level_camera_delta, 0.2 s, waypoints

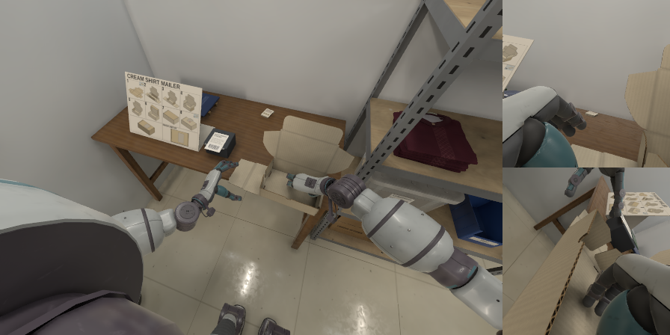R 221 732 435, 17 88 43, -89 -5 46, 71, tips 20 12 153, 30 104 154, 5 103 155. L -63 700 452, 73 56 39, 16 42 -89, 119, tips 21 18 150, 30 -125 155, 6 -126 154. Base. Camera 756, 0 80 60, 100 0 0

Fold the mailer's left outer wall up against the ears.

R500515498499500502485t513505501i502499500m500500500 L498515502510483503491t500489504i500503500m499504500 B500500500
